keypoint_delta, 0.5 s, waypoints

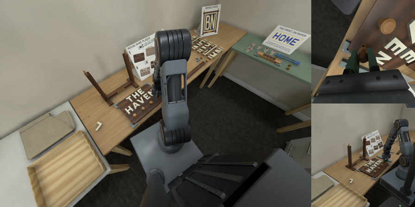R 19 676 464, 0 100 -1, -100 0 3, 24. Base. Head -31 60. Camera 1497, 0 87 50, 100 0 0

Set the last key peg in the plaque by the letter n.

R500512499476499502524499501 B500500500
